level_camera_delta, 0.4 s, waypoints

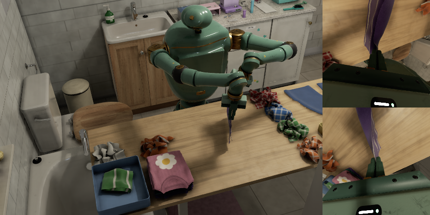R 264 1047 1234, -6 100 1, 99 6 -16, 3. L 304 1051 1446, -39 92 6, -91 -39 14, 3. Base. Camera 1243, -4 62 79, 100 7 0

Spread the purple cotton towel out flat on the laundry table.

R496499501501500509502 L496500500503500517502 B500500500
